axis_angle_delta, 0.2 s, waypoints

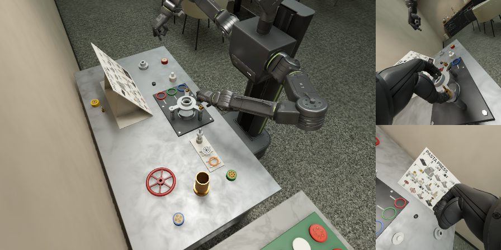R 454 -288 313, 0 0 -100, 100 -2 0, 0, tips 18 37 68, 14 41 105, 5 37 62, -8 34 55, -19 32 50. L 409 70 157, 0 -31 -95, -21 93 -31, 44, tips 13 -11 104, 20 -68 105, 5 -68 106, -8 -34 56, -18 -33 50. Base. Camera 831 652 916, -30 -52 -80, -87 50 0

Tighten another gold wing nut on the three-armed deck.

right position: 0.0 0.0 0.0; thumb: 0.0 0.0 0.0; index: 0.0 0.0 0.0; middle: 0.0 0.0 0.1; ring: 0.0 0.0 0.0; little: 0.0 0.0 0.0
left position: -0.2 0.0 0.3; rotation: -0.21 0.13 0.97 6.2; thumb: 0.0 0.1 0.0; index: 0.0 0.0 0.0; middle: 0.0 0.0 0.0; ring: 0.0 0.0 0.0; little: 0.0 0.0 0.0
base: 0.0 0.0 0.0
